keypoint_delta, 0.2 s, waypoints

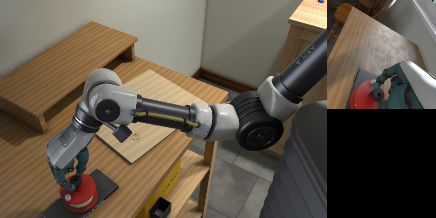R -192 638 459, 0 100 0, -81 0 -58, 5, tips 3 33 125, 27 61 125, 7 44 70, -10 42 62, -21 41 56. Camera 1548, 0 68 73, 100 -1 0

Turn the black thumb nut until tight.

R500500500496500498504501503t511506498i493494497m500500499r500500500l500500500
